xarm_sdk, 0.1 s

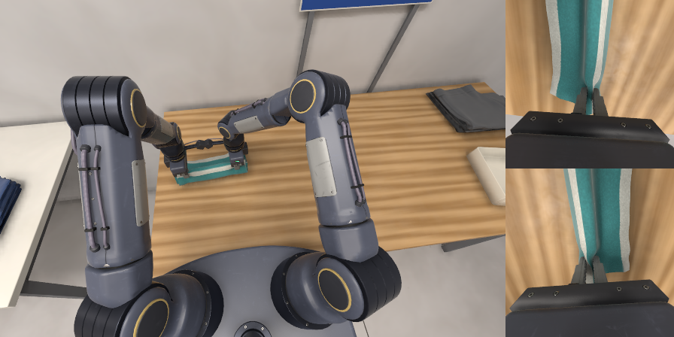R 519 -13 48, 0 0 -100, 100 7 0, 12. L 505 181 50, 0 -1 -100, -100 -7 0, 11. Base. Head -8 58. Camera 43 -9 779, 52 -7 -85, -14 -99 0
right.set_servo_cartesian([519.2, -12.6, 47.8, 179.8, -0.1, 93.9])
right.set_gripper_position(96)
left.set_servo_cartesian([505.4, 180.9, 49.7, -179.8, -0.3, -86.1])
left.set_gripper_position(82)
base.move(0.0, 0.0, 0.0)
head.move(-8.0, 58.0)

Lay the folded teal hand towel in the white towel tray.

right.set_servo_cartesian([519.0, -14.0, 69.5, 179.9, 0.1, 94.0])
right.set_gripper_position(60)
left.set_servo_cartesian([506.3, 181.2, 70.1, -179.9, -0.1, -86.1])
left.set_gripper_position(46)
base.move(-0.1, 0.0, 0.0)
